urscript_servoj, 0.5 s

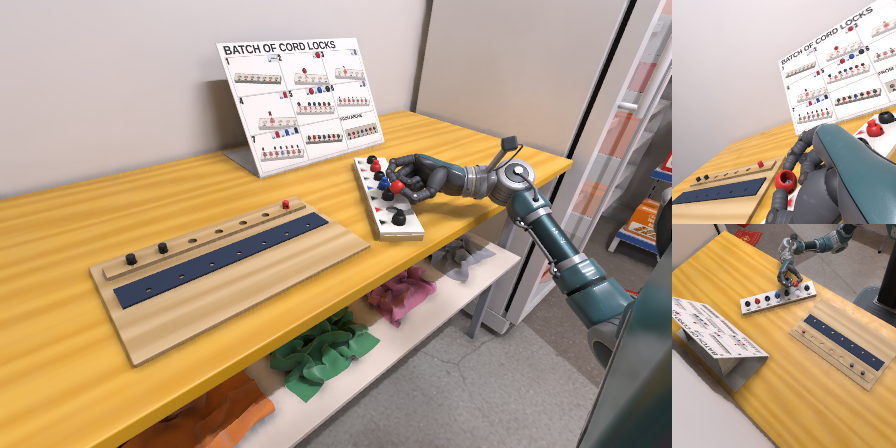R joints -4 26 31 110 -82 63 -171, 478 -268 66, 28 91 -30, 94 -19 29, 11, tips 18 28 107, 18 63 107, 6 45 64, -10 42 57, -21 42 52. Torso joints 530. Base. Camera 138 249 367, 57 -62 -53, -71 -70 4
servoj([-0.0737, 0.4593, 0.5487, 1.9186, -1.4369, 1.1027, -2.9914])
rq_move(226)
set_thumb([0.018, 0.028, 0.107])
set_index([0.018, 0.063, 0.107])
set_middle([0.006, 0.045, 0.064])
set_ring([-0.010, 0.042, 0.057])
set_little([-0.021, 0.042, 0.052])
set_torso([0.530])
set_base([0.000, 0.000, 0.0000])

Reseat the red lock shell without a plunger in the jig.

servoj([-0.0681, 0.5970, 0.5087, 1.9722, -1.5463, 1.1406, -2.9642])
rq_move(236)
set_thumb([0.017, 0.029, 0.105])
set_index([0.019, 0.058, 0.105])
set_base([0.000, 0.000, -0.0004])
